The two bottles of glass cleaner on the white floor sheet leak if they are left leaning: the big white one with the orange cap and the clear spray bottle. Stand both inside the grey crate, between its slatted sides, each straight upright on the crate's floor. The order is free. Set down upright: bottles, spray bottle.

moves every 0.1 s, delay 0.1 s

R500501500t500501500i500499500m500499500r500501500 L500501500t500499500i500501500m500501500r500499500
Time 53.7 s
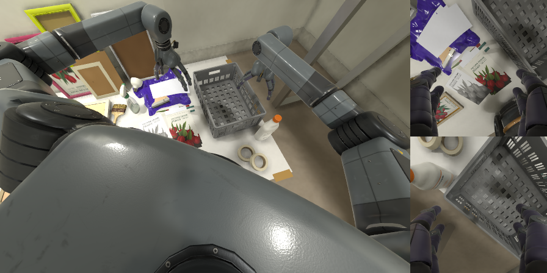C566 R567651389500600500411500545151t522413676i522587676m478587676r478413676e597581285 L455639393500600500589500455151t522588676i522412676m478412676r478588676e379563321

R503501496500501500500t500509500i500491500m500491500r500509500 L494502501t500491500i500509500m500509500r500491500
R508500489500503500500t500512500i500488500m500488500r500512500 L485504503500499500500t500488500i500512500m500512500r500488500
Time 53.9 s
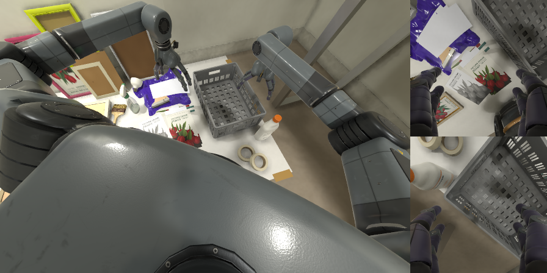C566 R567651388500600500411500545151t522414676i522586676m478586676r478414676e597581285 L455639393500600500589500455151t522587676i522414676m478414676r478587676e379563321

R514500482500507500500t500510500i500489500m500489500r500511500 L472506504500497500500t500489500i500511500m500511500r500489500
R517499477500512500500t500507499i500490499m500490499r500510499 L461509504500495500500t500493500i500511500m500511500r500489500
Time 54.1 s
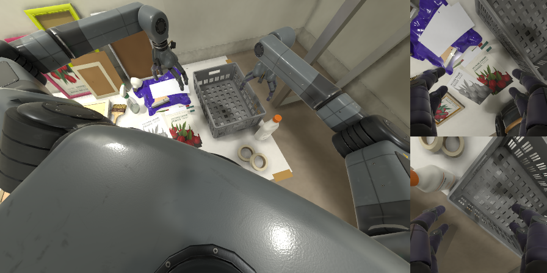C566 R569650385500600500412500548134t522423676i522577676m478577676r478423676e599581283 L450639394500600500590500456135t522577676i522423676m478423676r478577676e377561319

R518499474499516501500t500505500i500489500m500489500r500511500 L453510505500493500500t500495500i500511500m500511500r500489500
R519499474499517501500t500505500i500489500m500489500r500511500 L449510506500492500500t500495500i500511500m500511500r500489500
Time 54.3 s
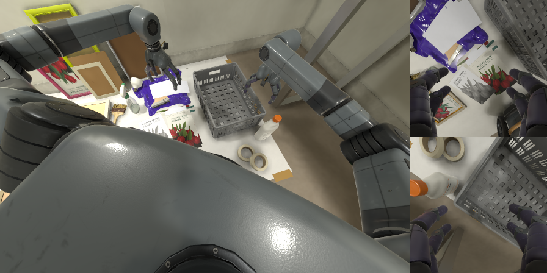C566 R573650380500600501418500557124t522428676i522570676m478570676r478430676e604583278 L441641395500600500592500460124t522573676i522429676m478429676r478571676e375556317

R519500473499516500500t500507500i500488500m500488500r500512500 L448511506500491500500t500494500i500511500m500511500r500489500
R519499474499516500500t500508500i500489500m500489500r500511500 L448511506500491500500t500493500i500511500m500511500r500489500
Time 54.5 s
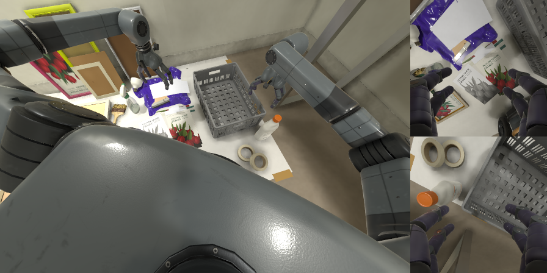C566 R577649374500600501426500567114t522431676i522563676m478563676r478437676e610584272 L429643396500600500594500466114t522569676i522436676m478436676r478564676e372549313

R519499474499517500500t500509500i500490500m500490500r500510500 L448511506500491500500t500492500i500511500m500511500r500489500
R519499474499517500500t500509500i500495500m500495500r500505500e519500474 L448511506500491500500t500491500i500512500m500512500r500488500
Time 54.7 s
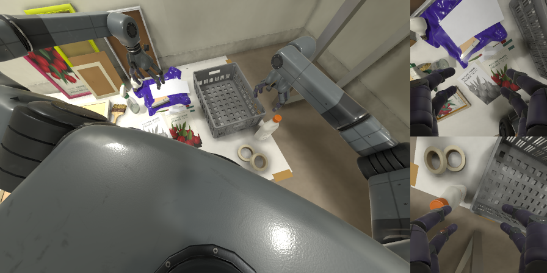C566 R581649368500600501435500576101t522436676i522556676m478556676r478444676e614586267 L418646397500600500596500473102t522564676i522443676m478443676r478557676e371544311

R519500473499516501500t500509500i500497500m500497500r500503500e519498474 L448510507500491500500t500491500i500512500m500512500r500488500
R519499474499516501500t500498500i500498500m500498500r500502500 L448511506500491500500t500491500i500512500m500512500r500488500
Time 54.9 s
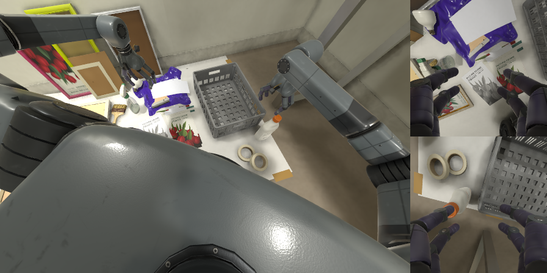C566 R585648362500600501445500584091t522442676i522553676m478553676r478447676e618586261 L407648398500600500598500479089t522559676i522450676m478450676r478550676e370540309

R519499474499516500500t500506500i500483498m500483498r500517498 L448511506500491500500t500491500i500512500m500512500r500488500
R519499474499516500500t500502500i500499500m500499500r500501500 L448511506500491501500t500490500i500510500m500510500r500489500
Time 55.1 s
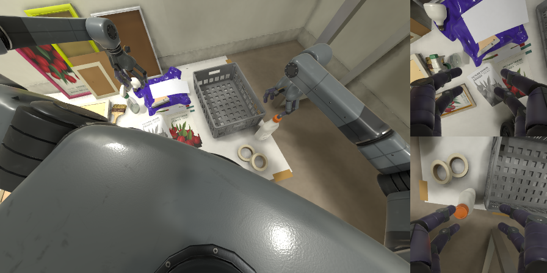C566 R589648356500600500456500590090t522442676i522551676m478551676r478449676e622586255 L395650399501600500599499486076t522553676i522458676m478458676r478542676e370538308

R517499477499512500500t500505500 L450510506500492501500t500489500i500505500m500505500r500495500
R513500482499507500500 L453510505500493501500t500488500i500504500m500504500r500496500
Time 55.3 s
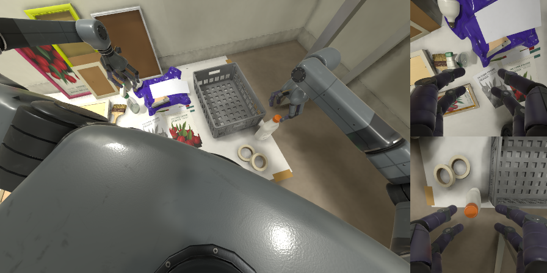C566 R594647351500600500467500594080t522447676i522546676m478546676r478454676e625586249 L384652401500600500600500493063t522546676i522464676m478464676r478536676e370538308

R508500490 L461509505500495500500t500499499
R503501496 L472507503t500491498i500516496m500516496r500484496
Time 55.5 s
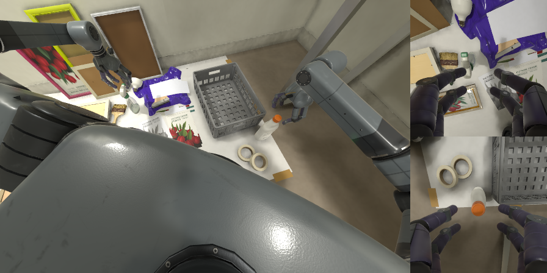C566 R596647347500600500470500596084t522448676i522550676m478550676r478450676e627586244 L374654402500600499600500498054t522539676i522465676m478465676r478534676e370539308

Rr500499500 L484504502501499501500t500495500i500501500m500501500r500499500
L494502501t500496501
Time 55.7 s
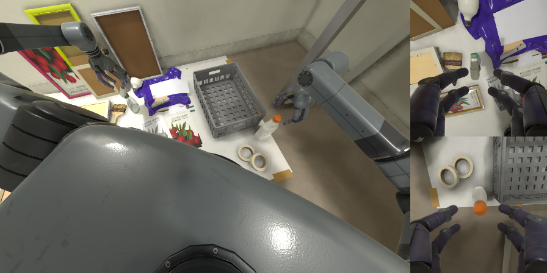C566 R596647347500600500470500595084t522448676i522551676m478551676r478449676e628585243 L369655402501600500600499499044t522536675i522473675m478473675r478527674e370541309

Lt500499501
hold
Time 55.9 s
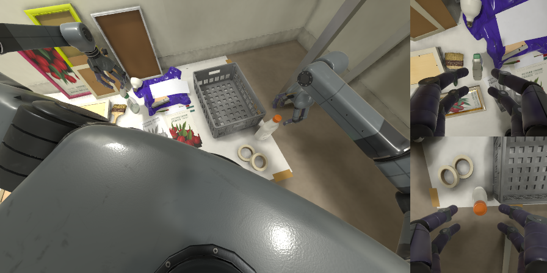C566 R596647347500600500470500595084t522448676i522551676m478551676r478449676e627585243 L368655403500600500600500499047t522534676i522469676m478469676r478531676e370541309

Lr500502500
Li500499500m500499500
hold
R501503501 L501502501
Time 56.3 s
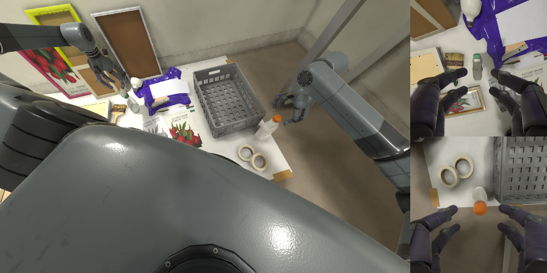C566 R596647347500600500470500595084t522448676i522551676m478551676r478449676e627585243 L368655403500600500600500499048t522534676i522467676m478467676r478534676e370540309

hold
hold
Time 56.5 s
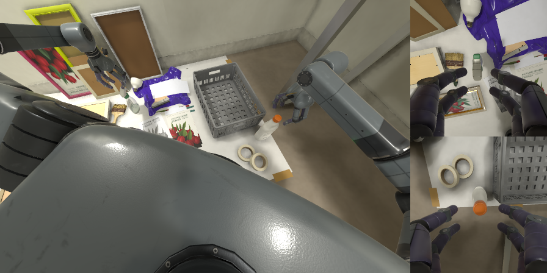C566 R596647347500600500470500595084t522448676i522551676m478551676r478449676e627586244 L368655403500600500600500499048t522534676i522467676m478467676r478534676e370541309

hold
L499511501500499500500
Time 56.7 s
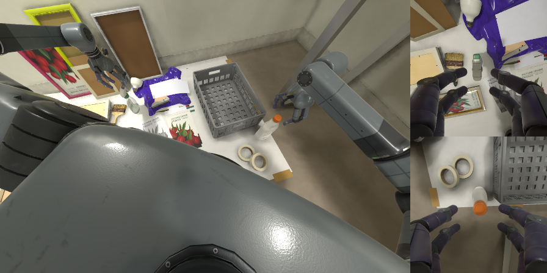C566 R596647347500600500470500595084t522448676i522551676m478551676r478449676e627586244 L368655403500600500600500499048t522534676i522467676m478467676r478534676e370541309

L498522502500498500500
L498529502499497500500
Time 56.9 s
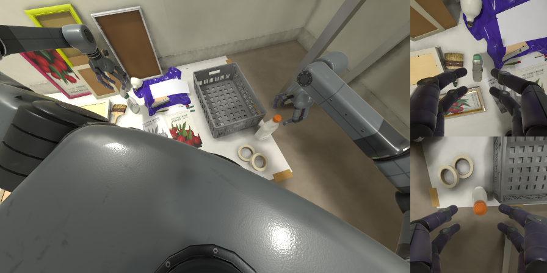C566 R596647347500600500470500595084t522448676i522551676m478551676r478449676e627586244 L368658403500600500600500500048t522534676i522467676m478467676r478534676e370542309

L498527502t500495500i500505500m500505500r500495500
R500501500 L499523501t500488500i500513500m500513500r500488500
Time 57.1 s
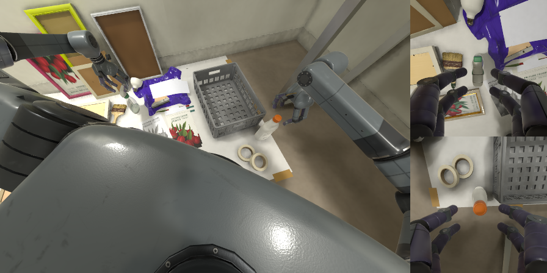C566 R596647347500600500470500595084t522448676i522551676m478551676r478449676e627586244 L367664403500600499600500503048t522533676i522467676m478467676r478534676e371546311

L499518501t500488500r500488500
L500510501t500487500i500513500m500513500r500487500
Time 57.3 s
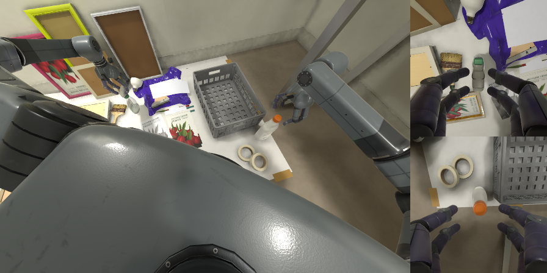C566 R596647347500600500470500595084t522448676i522551676m478551676r478449676e627586243 L367669403500600499600500503032t522525676i522474676m478474676r478526676e371550312

hold
Lt500493497i500512496m500512496r500488496
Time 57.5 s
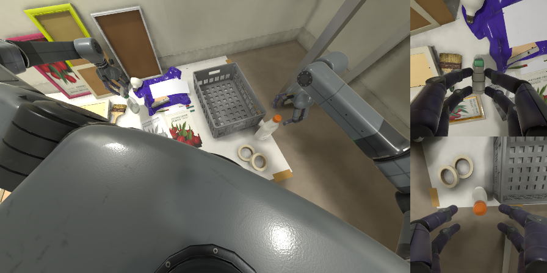C566 R596647347500600500470500595084t522448676i522551676m478551676r478449676e627586243 L367670404500600499600500503019t522518676i522481677m478479677r478521677e372552312

Lt500482491i500528486m500530485r500472486
L500500500t500471483i500542474m500544473r500457474
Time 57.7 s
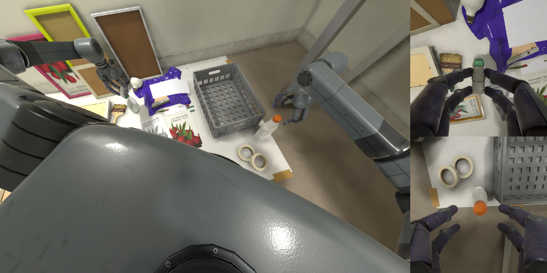C566 R596647347500600500470500595084t522448676i522551676m478551676r478449676e627586243 L367670403500600499600500503016t522518676i522482676m478481677r478520676e372552312

L500493500t500470483i500543473m500545472r500455472
L500485500r500456473
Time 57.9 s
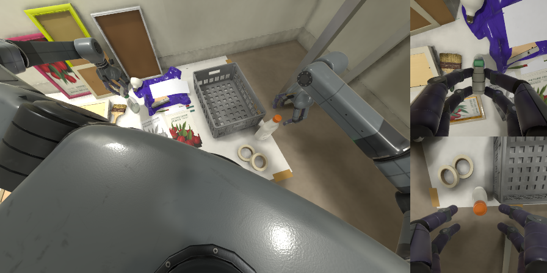C566 R596647347500600500470500595084t522448676i522551676m478551676r478449676e627586243 L367670403500600499600500503014t522516675i522483675m478481676r478519675e372552312

L500473501
L500462501500499500500
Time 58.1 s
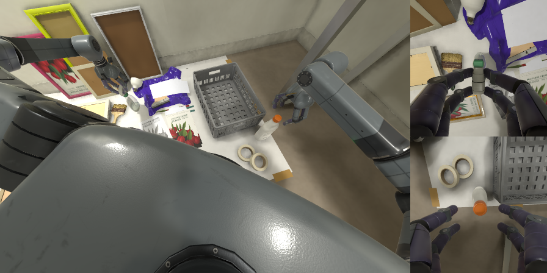C566 R596647347500600500470500595084t522448676i522551676m478551676r478449676e627586243 L367666403500600500600500503014t523516675i522483675m478482675r478519675e371549311

L500455501
L500455500500500500500
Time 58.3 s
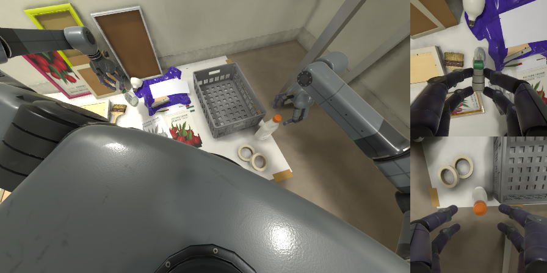C566 R596647347500600500470500595084t522448676i522551676m478551676r478449676e627586243 L367656403500600500600500503013t523516675i522483675m478482675r478518675e370544310

L500465500r500459475
L500477501r500461477
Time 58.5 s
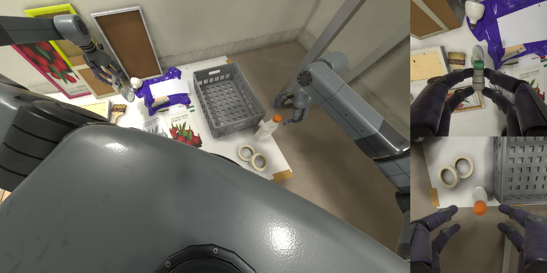C566 R596647347500600500470500595084t522448676i522551676m478551676r478449676e627586244 L367647403500600500600500503013t523516675i522483675m478482675r478516674e370538308

L500490501
hold
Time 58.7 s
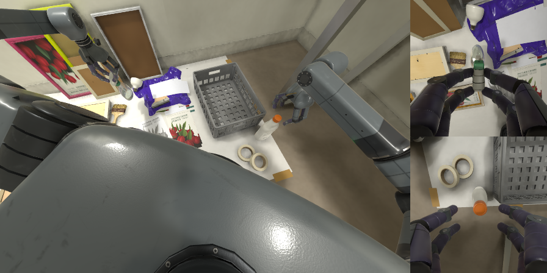C566 R596647347500600500470500595084t522448676i522551676m478551676r478449676e627586244 L367643404500600500600500503013t523516675i522483675m478482675r478516674e370535307

hold
hold
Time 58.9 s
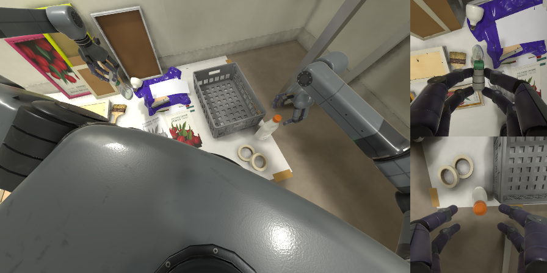C566 R596647347500600500470500595084t522448676i522551676m478551676r478449676e627586243 L367642403500600500600500503013t523516675i522483675m478482675r478516674e370535307

hold
L510498502
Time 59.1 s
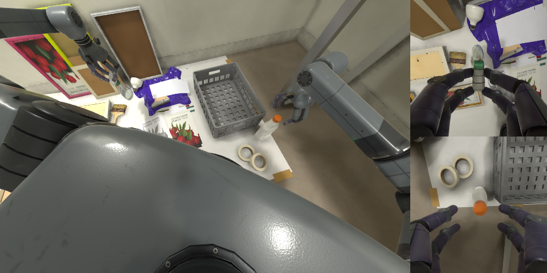C566 R596647347500600500470500595084t522448676i522551676m478551676r478449676e627586244 L367643403500600500600500503013t523516675i522483675m478482675r478516674e370535307

L522495505e499503499
L535493508
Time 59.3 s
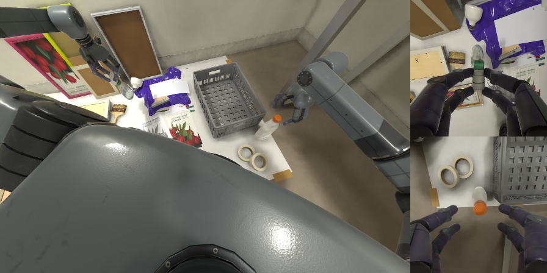C566 R596647347500600500470500595084t522448676i522551676m478551676r478449676e627586243 L370642404500600500600500503013t523516675i522483675m478482675r478516674e370535307

L544491510
L549489510
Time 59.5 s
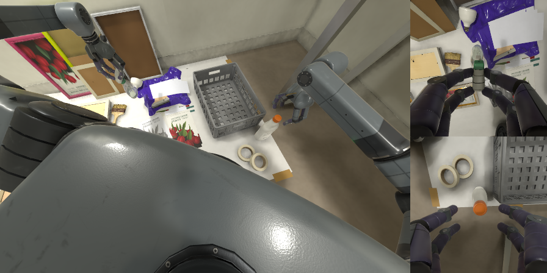C566 R596647347500600500470500595084t522448676i522551676m478551676r478449676e627586243 L378640406500600500600500503013t523516675i522483675m478482675r478516674e370537307

L552488511
L552488512
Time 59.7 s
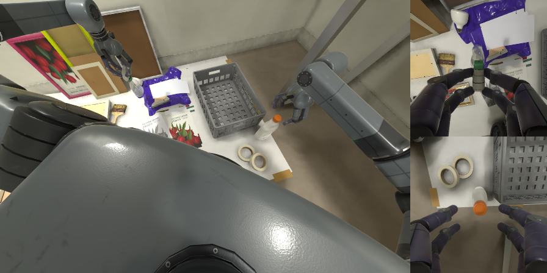C566 R596647347500600500470500595084t522448676i522551676m478551676r478449676e627586244 L389637408500600500600500503013t523516675i522483675m478482675r478516674e370539309

L553489512
L552489512
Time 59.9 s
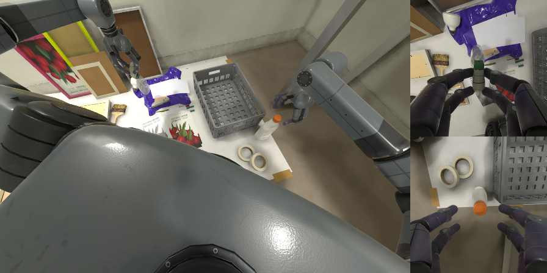C566 R596647347500600500470500595084t522448676i522551676m478551676r478449676e627586243 L400635410500600500600500503013t523516675i522483675m478482675r478516674e371544311

L552489511r501461478
L552488511
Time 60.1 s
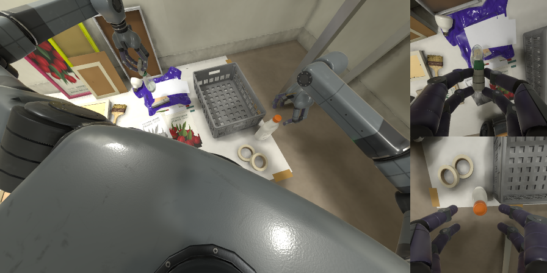C566 R596647347500600500470500595084t522448676i522551676m478551676r478449676e627586243 L412632413500600500600500503013t523516675i522483675m478482675r478516674e373551315

L553489511
L553489512
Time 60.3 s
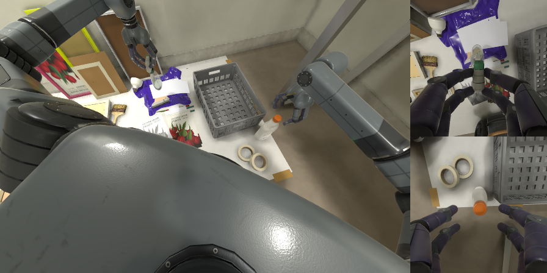C566 R596647347500600500470500595084t522448676i522551676m478551676r478449676e627586244 L423629415500600500600500503013t523516675i522483675m478482675r478516674e377559319

L553489512
L552489511
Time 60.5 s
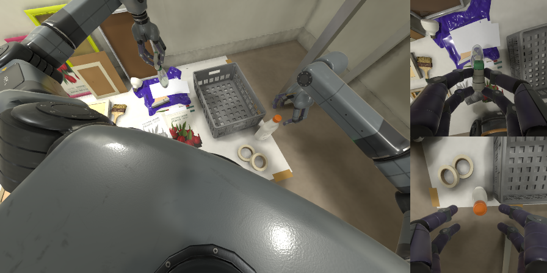C566 R596647347500600500470500595084t522448676i522551676m478551676r478449676e627586243 L435627418500600500600500503013t523516675i522483675m478482675r478516674e382566324

L552489511
L553490511
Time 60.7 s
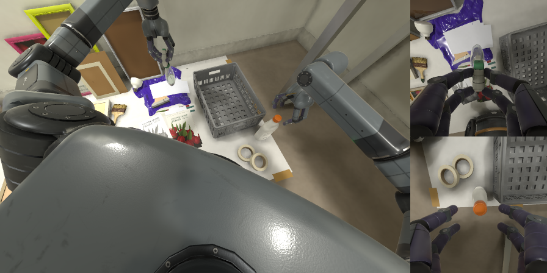C566 R596647347500600500470500595084t522448676i522551676m478551676r478449676e627586243 L446624420500600500600500503013t523516675i522483675m478482675r478516674e389571330

L553492511
L553493511
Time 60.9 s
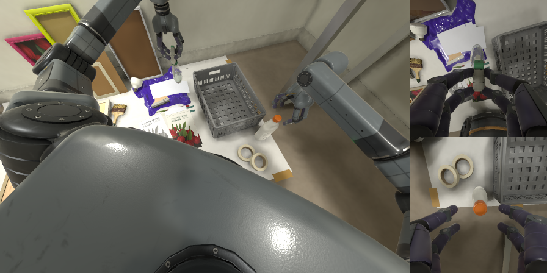C566 R596647347500600500470500595084t522448676i522551676m478551676r478449676e627586243 L457622422500600499600500503013t523516675i522483675m478482675r478516674e397574335

L553494511i501543473m501544472r501462479
L554496512
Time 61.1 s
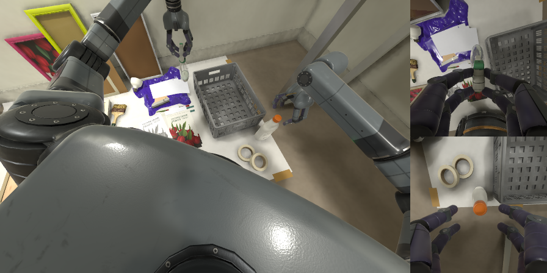C566 R596647347500600500470500595084t522448676i522551676m478551676r478449676e627586243 L469620425500600499600500503013t523516675i522483675m478482675r478516674e406576341

L553498512
L553500511
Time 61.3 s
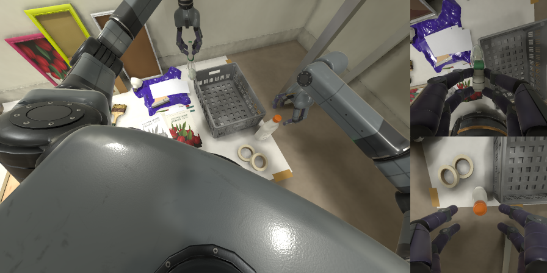C566 R596647347500600500470500595084t522448676i522551676m478551676r478449676e627586243 L481619427500600499600500503013t523516675i522483675m478483675r478517674e415576345

L553503511
L550514511
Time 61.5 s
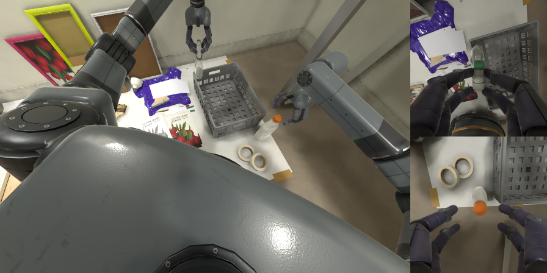C566 R596647347500600500470500595084t522448676i522551676m478551676r478449676e627586244 L492619430500600499600500503013t523516675i522483675m478483675r478517674e425576349

L543526509t499471484i501542474m501544472r501462479
L528540506
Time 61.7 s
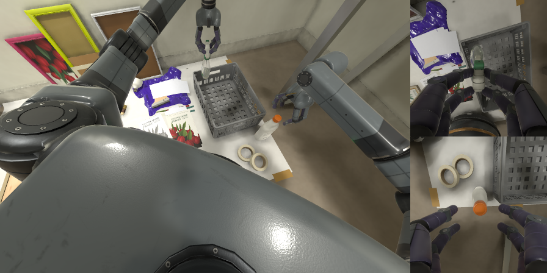C566 R596647347500600500470500595084t522448676i522551676m478551676r478449676e627586244 L503623432500600499600500503013t523516675i522483675m478483675r478517674e435575351

L514551504
L504556502i501542474m501544472r501462479
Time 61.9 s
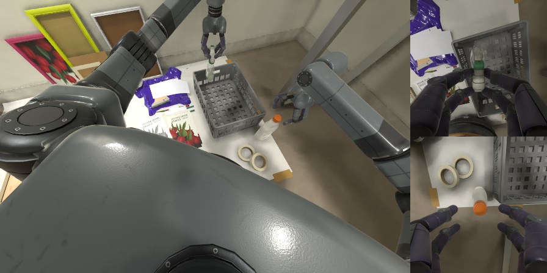C566 R596647347500600500470500595084t522448676i522551676m478551676r478449676e627586244 L508632433499600499600501503013t523516675i522483675m478483675r478517674e442576352

L501557501i501542474m501544472r501462479
L498555501i501542473m501544472r501462479
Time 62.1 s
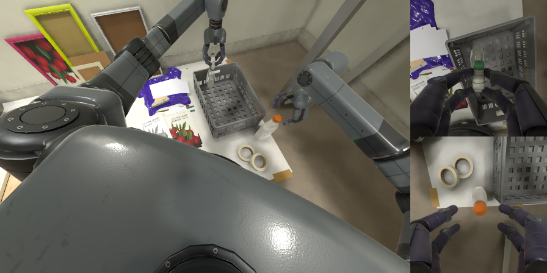C566 R596647347500600500470500595084t522448676i522551676m478551676r478449676e627586243 L509644433499600499600501503013t523516675i522483675m478483675r478517674e444579351

L499552500i501542473m501544472r501462479e504519492
L499541500i501542474m501544472r501462479
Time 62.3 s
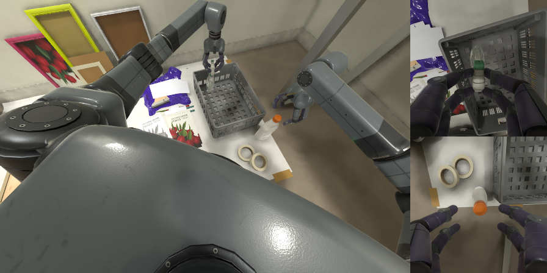C566 R596647347500600500470500595084t522448676i522551676m478551676r478449676e627586243 L509655433500600499600501503013t523516675i522484675m478483675r478517674e445582349

L499530500i501542474m501544472r501462479
L498520501i501542474m501544472r501462480
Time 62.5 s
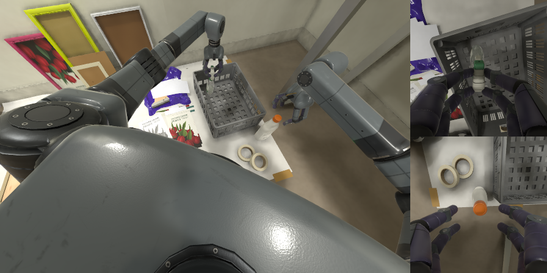C566 R596647347500600500470500595084t522448676i522551676m478551676r478449676e627586243 L509663433500600499600500503013t523516675i522484675m478483675r478517674e447586348

L499515501i501542474m501544472r501462480
L499511500i501542474m501544473r501462480
